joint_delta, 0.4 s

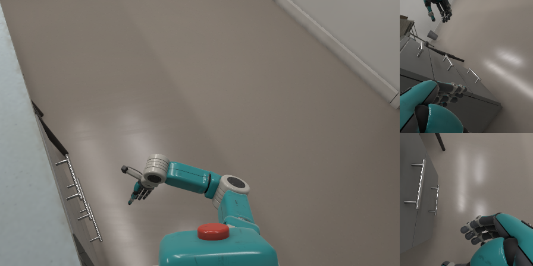R joints 24 55 3 103 58 -85 105, 396 -285 38, 30 66 -69, 14 -74 -65, 36, tips 10 8 82, 14 54 83, 3 54 83, -8 54 80, -19 56 72. L joints 23 14 -53 129 4 -83 12, 272 -40 -11, 0 0 -100, -70 72 0, 63, tips 10 8 81, 14 -69 82, 3 -70 83, -8 -70 80, -19 -69 68. Torso joints 11. Camera 160 76 906, 11 -60 -79, -95 -29 8

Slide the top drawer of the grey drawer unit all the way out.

R674403407424330427794499t500500500i500501500m500500501r500500500l500500500
